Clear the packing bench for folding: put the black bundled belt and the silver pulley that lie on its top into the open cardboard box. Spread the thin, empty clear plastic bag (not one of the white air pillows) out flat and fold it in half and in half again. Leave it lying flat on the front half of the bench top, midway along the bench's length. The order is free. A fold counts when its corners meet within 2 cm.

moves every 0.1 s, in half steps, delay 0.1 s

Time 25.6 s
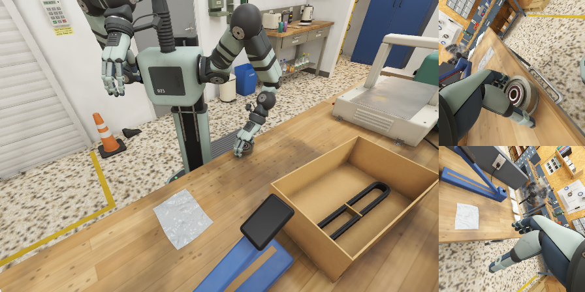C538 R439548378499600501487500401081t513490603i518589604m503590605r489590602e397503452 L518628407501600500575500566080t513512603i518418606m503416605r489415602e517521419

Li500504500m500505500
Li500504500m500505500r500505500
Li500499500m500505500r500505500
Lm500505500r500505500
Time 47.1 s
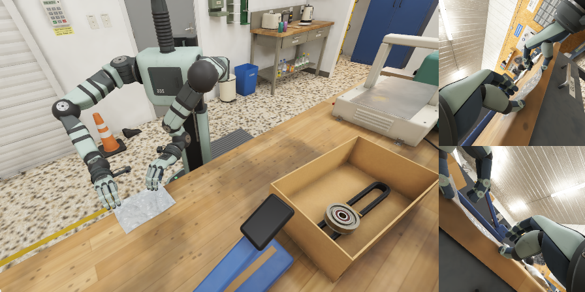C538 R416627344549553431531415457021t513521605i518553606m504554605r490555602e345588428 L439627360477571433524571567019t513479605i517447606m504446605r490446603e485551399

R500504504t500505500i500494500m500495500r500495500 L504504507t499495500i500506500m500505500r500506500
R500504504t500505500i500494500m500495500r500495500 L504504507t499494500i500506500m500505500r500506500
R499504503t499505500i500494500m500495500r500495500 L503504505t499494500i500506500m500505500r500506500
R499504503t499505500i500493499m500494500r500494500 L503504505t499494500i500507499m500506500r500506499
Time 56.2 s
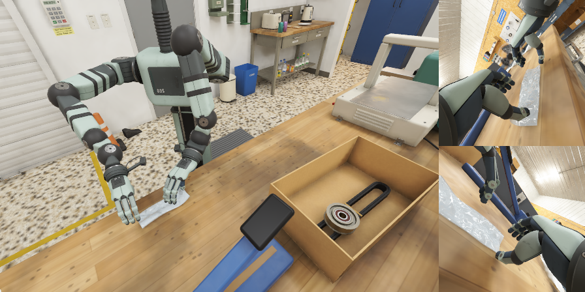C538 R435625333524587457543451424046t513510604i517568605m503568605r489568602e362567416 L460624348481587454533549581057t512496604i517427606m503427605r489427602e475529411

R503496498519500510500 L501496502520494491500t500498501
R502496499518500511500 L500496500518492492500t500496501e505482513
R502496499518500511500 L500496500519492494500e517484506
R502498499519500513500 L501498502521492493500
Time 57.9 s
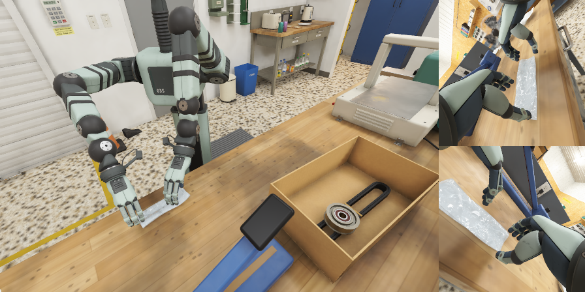C538 R436625334511598484557480420046t513510604i517569605m503569605r489569602e373559413 L460624351495598481526520595068t512501605i518420606m503420605r489420602e474520418

R514498513501476502500 L502500524504500500500
R511498512501480502500 L502500520
R508500509501486502500 L502500515
R503498505500492500500 L500498509
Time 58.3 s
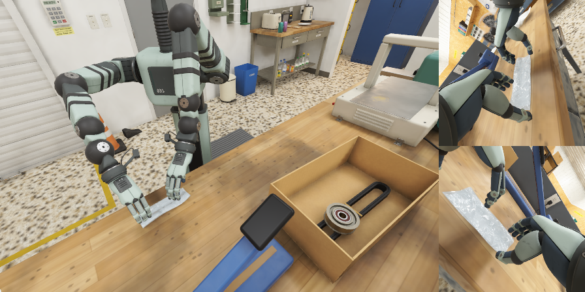C538 R439625336513598488570482431046t513510604i517569605m503569605r489569602e375559412 L461624356495598483526517595070t512502605i518420606m503420605r489420602e473518420

R501498502
hold
hold
hold
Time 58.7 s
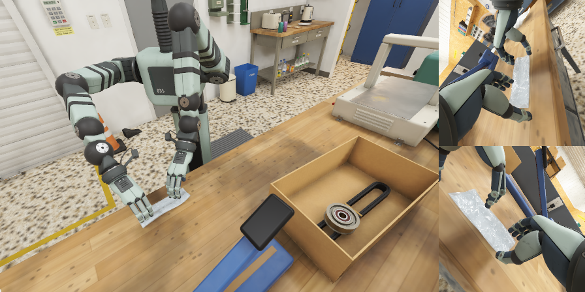C538 R440625337513598488573482434046t513510604i517569605m503569605r489569602e375559412 L461624357495598483526517595070t512502605i518420606m503420605r489420602e473518420

hold
R500498504
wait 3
R503500501507500508500 L508500502511500503500
R505504497513500515500 L514504501521500504500
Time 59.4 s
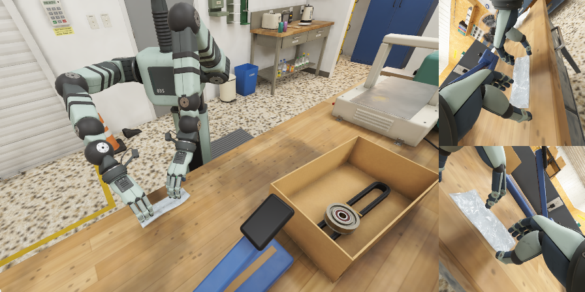C538 R440625337513599489573483434046t513510604i517569605m503569605r489569602e375559412 L461624357495599484526516595070t512502605i518420606m503420605r489420602e473518420

R508510498518500520500 L513510499526500501500
R506514499518500520500 L504516500526502497500
R501512502512500514500 L500516500518502495500
R498512505507500508500 L498514501510500497500
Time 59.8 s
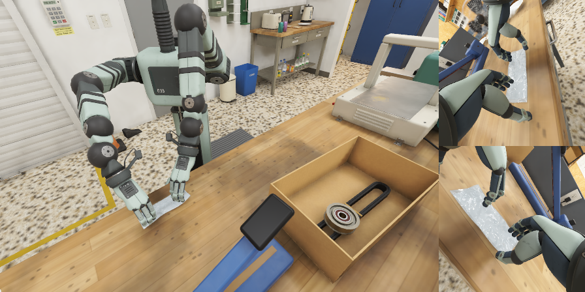C538 R441628336499600501574502433046t513510604i517569605m503569605r489569602e388559411 L463627357495600502527499596070t512502605i518420606m503420605r489419602e478519418

R497510504 L497508502503500498500
R498510505 L497508504
L499510503m501499500
R497510504
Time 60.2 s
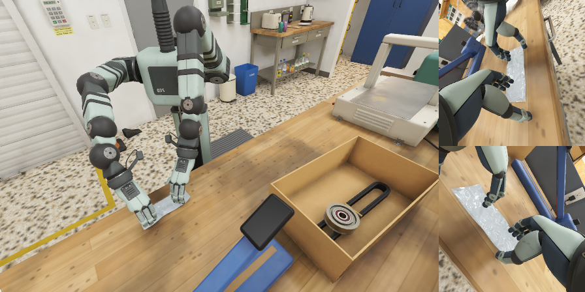C538 R441628336497600502574503433047t513510604i517569605m503569605r489569602e393560411 L463628357496600504526497596070t512502605i518420606m503420605r489419602e477520417

L497510504
L497510504504500500500m501499501
L497508504
Ri501500500m501501501 Lm501499502
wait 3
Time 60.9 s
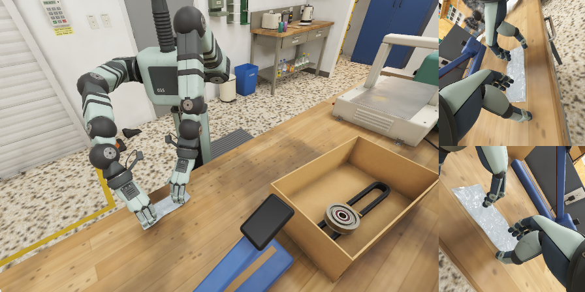C538 R440629336498600502574503433047t513510604i518569605m504569605r489569602e393560411 L463628357496600504526497597069t512502605i518420606m503420605r489419602e477520416

hold
R498510505m500501502 Lm501498502
hold
Lm501497501
Ri499500500
Rm500501501
hold
Lm501497501
hold
hold
hold
Lm501496501
Rm500502501
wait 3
R497488504 L497488504
R495466507t500498500i500501500m500503501r500502500e494484501 L499464503504502500500t500502500i500498500m501494500r500497500
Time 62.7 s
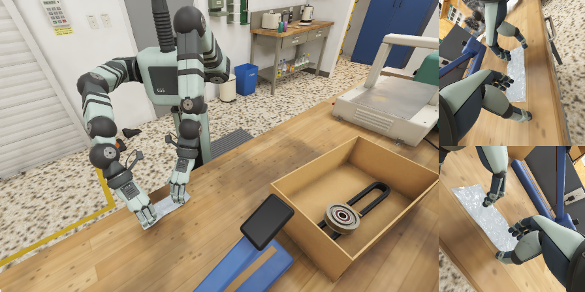C538 R440628336497600502574503433047t513510604i517569605m503569605r489569602e393560411 L463628357496600504526497597070t512502605i518420606m503419606r489419602e477520417

R488452523495502496500m500502500e443472505 L506454499500512500500t500506499i500494499m501493499r500494500
R479452544487504489500m500500499 L516456500497522499500t500508499i500492499m499494499r501494500
R471460558481506483500i500501500 L520466498496526497500r500494500
R467476567479506480500 L519476494495530498500r500496500
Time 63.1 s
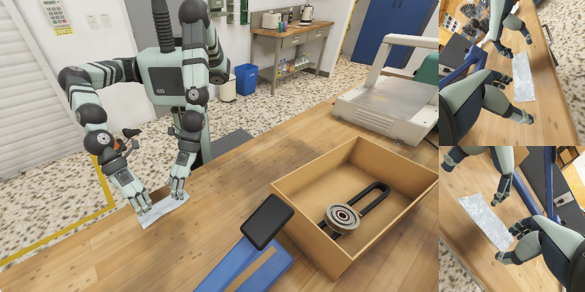C538 R438619342502600496572496431050t512508604i517570605m503571606r489571602e380554412 L465619356497600504536497593080t512509604i518412605m504411605r490414602e481515420

R464484571477506479500 L523482492495532498500r500497500
R464486575477506479500 L527482492496534497500
R465486581476506477500 L524482493496530497500
R464486582476504477500e400538563 L519488496497524499500
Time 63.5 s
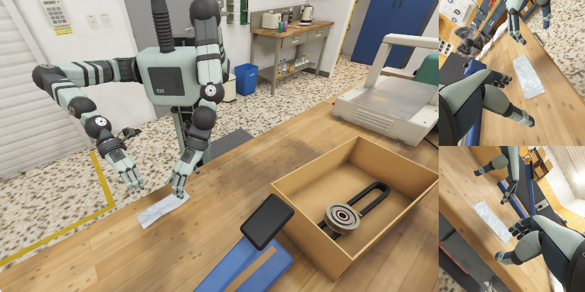C538 R430615356518596478566472430050t512508604i517570605m503571605r489571602e353554421 L470615354500600501558499582080t512510603i518411604m503410605r489410602e489515420

R461486582475504475500 L511492499497514499500
R463488581475506475500
R464488580476506477500
R465488577476506477500 L501498502500500500500
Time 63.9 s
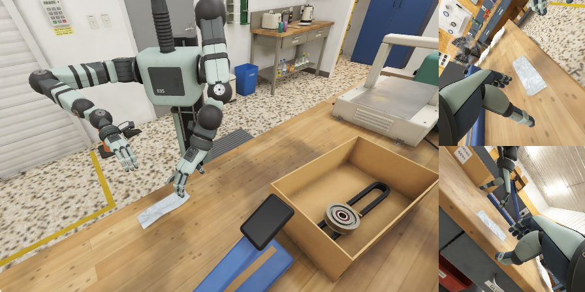C538 R422612373533585459555448435050t512508604i517570605m503571605r489571602e332563437 L472614353500600500565500576080t512510603i518411604m503410605r490410602e493515419

R471490562480506481500
R481494543486504487500
R492496523492500493500
R499500510
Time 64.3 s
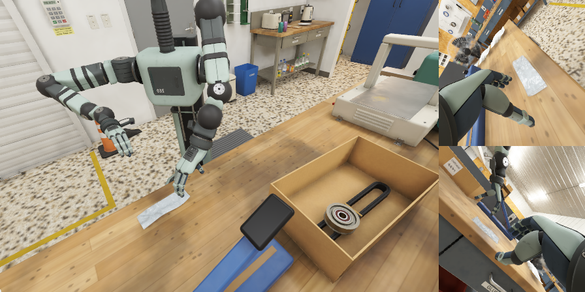C538 R417609384540575448545434440050t512508604i517570605m503571605r489571602e323572451 L472614353500600500565500576080t512510603i518411604m503410605r490410602e493515419

hold
R503502501500500500500 L501500502
R501500502
hold
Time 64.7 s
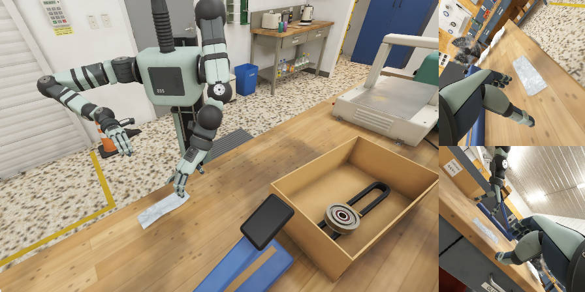C538 R417609384541574447545433441050t512508604i517570605m503571605r489571602e322573452 L472614353500600500565500576080t512510603i518411604m503410605r490410602e493515419

L489504497500502500500
L473512488500506500500
L450522476498510501500
L430530466498512501500
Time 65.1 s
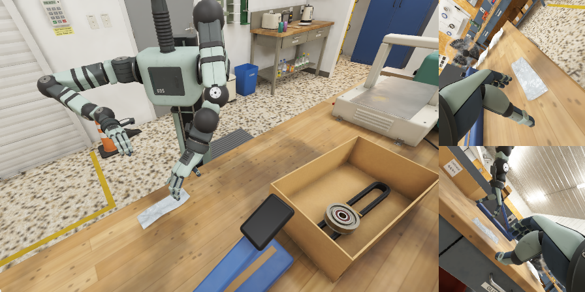C538 R417609384541574447545433441050t512508604i517570605m503571605r489571602e322573452 L468616351500600500567500574080t512510603i518411604m503410605r490410602e491517417

L421534462498514501500
L421534462498514501500
L440534472499512503500
L469536485
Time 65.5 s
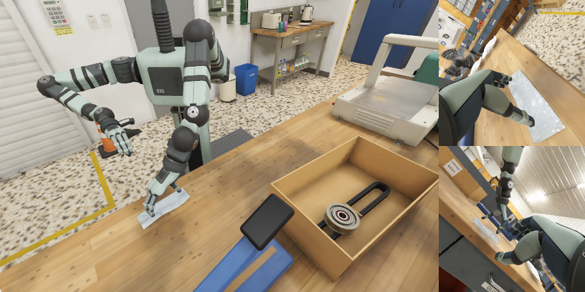C538 R416609384541574447545433441050t512508604i517570605m503571605r489571602e322573452 L451623343499600499574501567080t512510603i518411604m503410605r490410602e484527410

L491532496498502501500
L500524500
L502514503
hold
